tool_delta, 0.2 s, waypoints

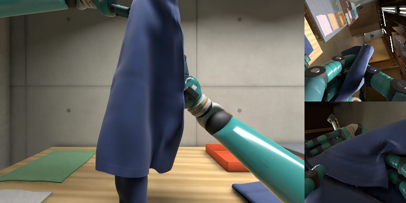R 2 -97 299, -75 -66 -2, -66 75 -2, 85, tips 0 -51 146, 12 51 147, -12 51 147. L -14 -269 303, 98 17 -9, 13 -93 -35, 0, tips 0 11 146, 12 -5 147, -12 -4 147. Base. Head 0 0. Camera 315, 0 0 100, 100 0 0

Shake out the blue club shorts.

R500499500500500500493t500505500i500496500m500496500 L500501500500500500500t500468480i500526485m500524486 B500500500 E500501
